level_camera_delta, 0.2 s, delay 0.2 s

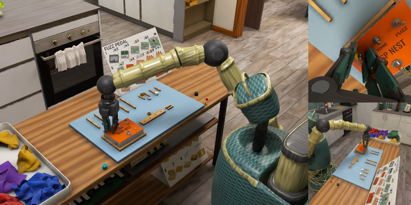R -202 997 1252, 0 100 0, 96 0 -27, 22. Base. Camera 1080, 0 57 83, 100 0 0

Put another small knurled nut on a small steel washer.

R504473503500499500500 B500500500
